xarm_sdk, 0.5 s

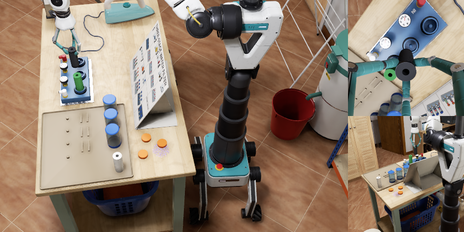R -128 -752 1078, 1 0 -100, -33 94 0, 30, tips 0 -21 199, 18 10 199, -19 12 199. Base. Camera 1321 -378 2414, -62 4 -78, 5 100 1
arm.set_servo_cartesian([-128.2, -752.0, 1077.7, -179.9, 0.6, -160.5])
arm.set_gripper_position(145)
arm.move_thumb(0.0, -21.1, 198.9)
arm.move_index(17.8, 10.4, 198.9)
arm.move_middle(-19.0, 11.6, 199.1)
base.move(0.0, 0.0, 0.0)

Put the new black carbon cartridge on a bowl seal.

arm.set_servo_cartesian([-147.3, -748.3, 1021.0, -180.0, 0.1, -160.4])
arm.set_gripper_position(72)
arm.move_thumb(0.0, -11.4, 196.1)
arm.move_index(4.8, 2.6, 194.2)
arm.move_middle(-5.4, 3.6, 194.4)
base.move(0.0, -0.1, 0.0)
